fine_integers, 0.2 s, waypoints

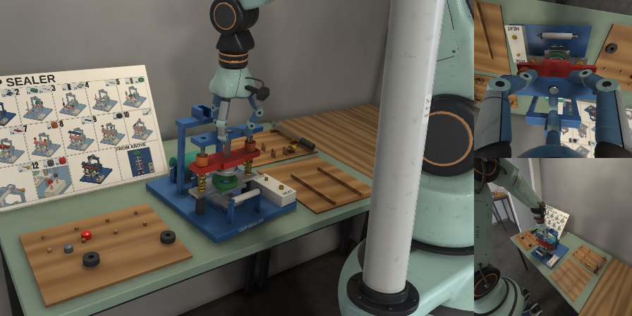R 395 98 207, 3 -7 -100, 41 91 -5, 53, tips 0 -37 148, 31 19 145, -26 16 151. Base. Camera -325 650 571, 71 -57 -43, -60 -80 7
39455,9776,20668,6535,30256,-979,5346,0,-3707,14796,3113,1930,14543,-2607,1582,15118,0,0,0

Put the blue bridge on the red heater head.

39456,9776,20568,6535,30251,-979,3871,0,-3567,14775,2905,1965,14539,-2075,1222,14973,11,2,-1
